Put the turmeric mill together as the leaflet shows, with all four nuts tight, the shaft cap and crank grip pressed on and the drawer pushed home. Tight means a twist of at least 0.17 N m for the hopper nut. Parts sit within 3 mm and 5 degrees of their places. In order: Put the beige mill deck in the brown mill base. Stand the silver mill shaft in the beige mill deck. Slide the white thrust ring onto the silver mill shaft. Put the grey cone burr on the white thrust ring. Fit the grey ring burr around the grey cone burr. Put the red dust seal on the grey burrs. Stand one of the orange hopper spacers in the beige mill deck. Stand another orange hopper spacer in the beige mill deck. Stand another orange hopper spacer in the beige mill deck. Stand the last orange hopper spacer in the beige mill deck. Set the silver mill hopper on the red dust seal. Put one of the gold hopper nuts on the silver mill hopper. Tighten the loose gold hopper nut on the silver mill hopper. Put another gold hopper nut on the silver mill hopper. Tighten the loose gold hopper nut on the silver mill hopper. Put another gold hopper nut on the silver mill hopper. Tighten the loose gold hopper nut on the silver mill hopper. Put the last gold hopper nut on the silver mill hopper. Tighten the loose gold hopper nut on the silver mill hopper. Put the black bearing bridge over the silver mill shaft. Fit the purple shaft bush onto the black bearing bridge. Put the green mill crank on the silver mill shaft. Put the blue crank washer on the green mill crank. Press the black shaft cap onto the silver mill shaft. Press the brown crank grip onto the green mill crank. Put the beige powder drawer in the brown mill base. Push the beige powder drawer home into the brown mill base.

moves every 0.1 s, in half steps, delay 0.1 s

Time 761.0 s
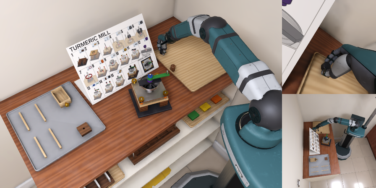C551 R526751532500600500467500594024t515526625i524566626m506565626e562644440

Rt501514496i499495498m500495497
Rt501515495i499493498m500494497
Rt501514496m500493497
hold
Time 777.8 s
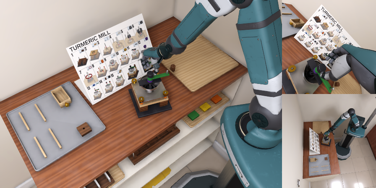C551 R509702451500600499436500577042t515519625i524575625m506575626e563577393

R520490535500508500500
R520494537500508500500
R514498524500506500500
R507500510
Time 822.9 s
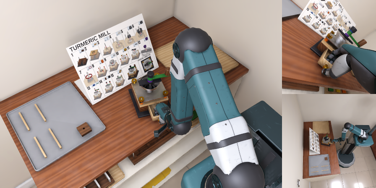C551 R518746415492598521471478593020t515529624i523564625m507564625e533613383

R496500511
R496500511
R496500511
R498500510
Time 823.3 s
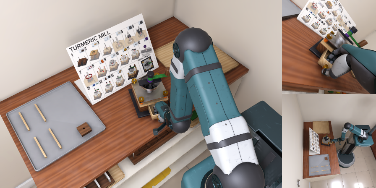C551 R518746417492598521471478593019t516529624i523564625m507564625e533613383

R497500508
hold
hold
R500502500t501515496i500493498
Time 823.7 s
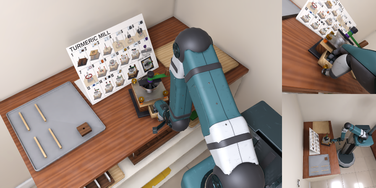C551 R517746418492598521471478593019t516529624i523564625m507564625e533613383

Rt501507498i500497499m500498499
Rt500499500i500501500m500501500
Rt500498500i499502500m500502500
Rt500496500i499504500m500504500
Rt500494500i500505500m500506500
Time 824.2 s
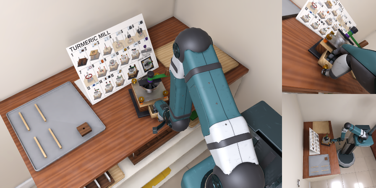C551 R517746418492598521471478593023t515527625i523565625m507566625e533613383

Rt500495500
Rt500498500m500502501
Ri500502500
R500496500
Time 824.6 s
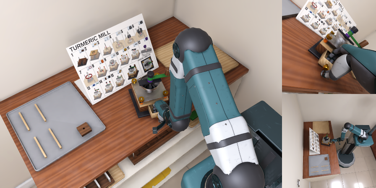C551 R517747418492598521471478593033t515523624i524570625m507571625e533613383

R501494497
R501488497502500499500
R501480497503500501500t500502500i500499500m500498500
R501476493505500502500t500503500
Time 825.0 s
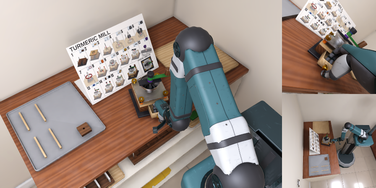C551 R517744418492597522471477593032t515523624i523571625m507570626e533611382

R505478487511500504500t500507499i500497500m500496499
R507486479516500505500t500505500i500490500m500494500
R508496471519500506500t500504500i500495500
R509506469519500506500t500503500i500495500m500495500
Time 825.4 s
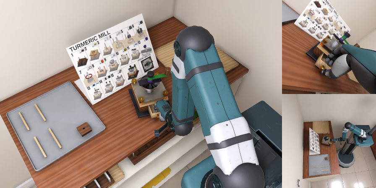C551 R519740414489594531472467590020t516529624i524564625m507564625e533613383

R510516471521500505500t500503500i500495500m500495500
R506524477519500506500t500504500m500495500
R505530487516500505500i500495500m500495500
R502528495513500505500t499504500i500494500m500495500
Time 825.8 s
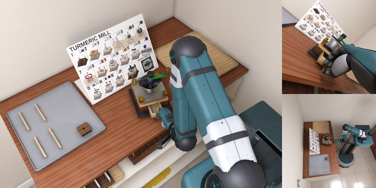C551 R520745410485589543473454585011t516533624i524559626m507559625e531626388

R501524497511500504500t499504500i500494500m500495500
R500516500t500504500i500494500m500495500
Rt500505500i500495500m500495500
Rt500505500
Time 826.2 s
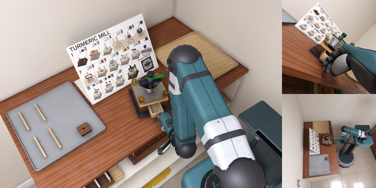C551 R520748410483586548474450582001t515537624i524553626m507553626e530633390

Rt500505500
Ri500498499
R499498503t500504499i499497499m499497499
R498498505t501507497i499496498m499496498
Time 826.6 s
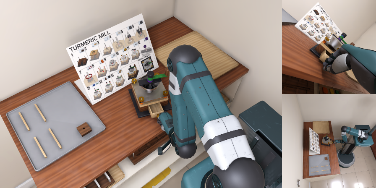C551 R520748410484586548474450583000t515541625i524551626m507551626e531633390

R498496505t501510496i499495498m499495497
R498496505i499495498m500495497
R497498508
R496500511
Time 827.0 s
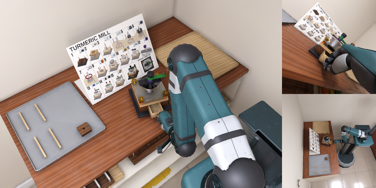C551 R519747411483586548474450582000t515542624i524550625m506549625e531632390

R496500511
R496498511
R496498511
R496500511
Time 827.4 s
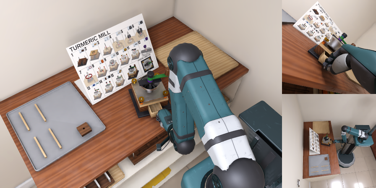C551 R519747414483586548474450582000t515542624i524550625m507549625e531631389

R496500511
R496500511
R496500511
R496500511
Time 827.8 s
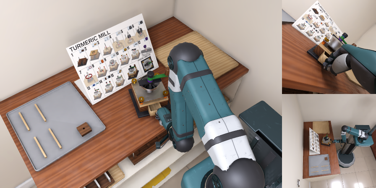C551 R518747416483586548474450582000t515542624i524549625m507549625e531630389

R496500511
R496500511
R496500511
R497500513
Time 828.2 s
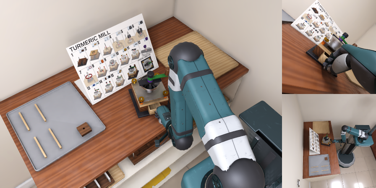C551 R517747418484586548474450582000t515542624i524549625m507549625e531630389

R496500511
R495500509
R495500509
R496500511
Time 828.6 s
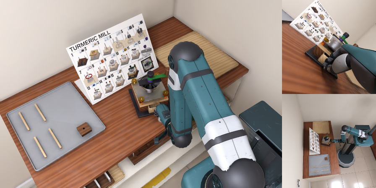C551 R517747420483586548474450583000t515542624i524549625m507549624e531629389

R496500511
R497500508
R496500506
R496500506
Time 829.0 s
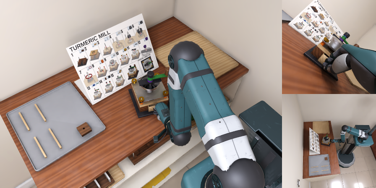C551 R516747422484586548474450583000t515542624i524549625m507549624e531629389

R498500505
R498502505
hold
R499500503
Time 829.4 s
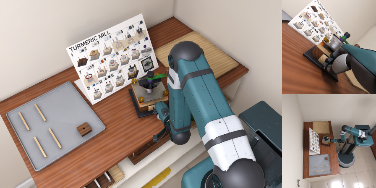C551 R516747423484586548474450582000t515542624i524549625m507549624e531629389

R497500504
hold
R499500503
hold
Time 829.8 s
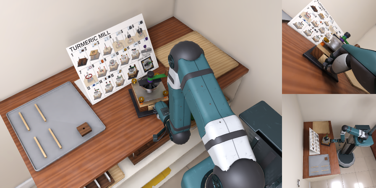C551 R515747424484586548474450582000t515542624i524549625m507549624e531628389

R497500504
hold
R497500504
hold
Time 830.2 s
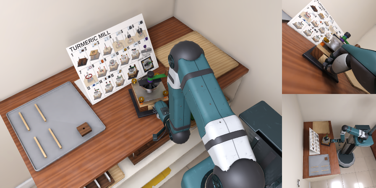C551 R515747424483586548474450583000t515542624i524549625m507549624e531628389

R499500503
R499500503
R497500504
R499500503
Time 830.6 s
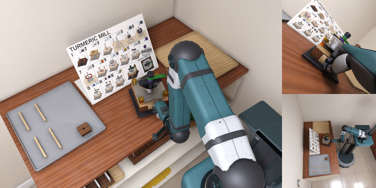C551 R515747425484586547474450583000t515542624i524549625m507549624e531628389

R499502503
R498502505
hold
R500500500
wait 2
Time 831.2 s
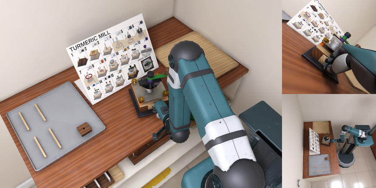C551 R515747425484586548474450583000t515542624i524549625m506548624e531628389

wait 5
R499502503
hold
hold
hold
R497502504
R498502505
hold
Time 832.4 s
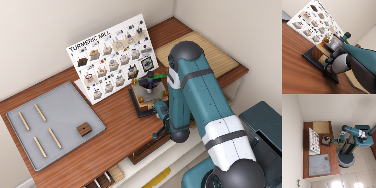C551 R515747425484586548474450582000t515542624i524549625m506548624e531628389

R498502505
hold
R496502506
hold
R497502508
hold
R498500501
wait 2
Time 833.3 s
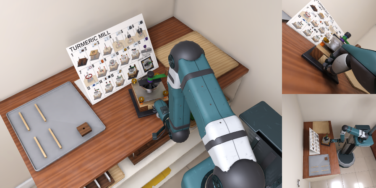C551 R515747425483586548474450583000t515541624i524548625m506548624e531628389

hold
R499502503
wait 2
R501500497t501507498i499499500m499500500
R504498489497500499500t500500499i501506501m500505501
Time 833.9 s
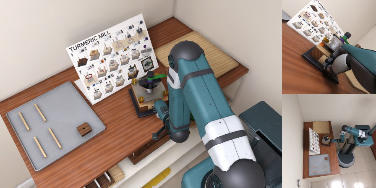C551 R515747425484586548474450582000t515541624i524548625m506548624e531628389

R507494479495500498500t500496500i500504499m500508501
R510488471492500497500t500494500i500505499m501508500
R509482469487500497500t500491501i500509501m500510501
R505476471485500496500i500509501
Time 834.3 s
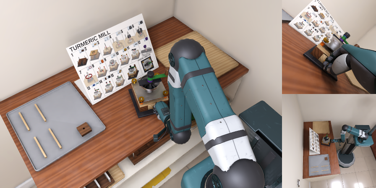C551 R517745420485589544474454585002t515538624i524554624m507556625e531623387

R504472476484498495500t500490501i500512501m500510501
R502472481483498493500t500495500i500506500m500504500
R501470484481498494500t500488500i500512500m500511500
R499470485482498495500t500496500i500503500m500503500
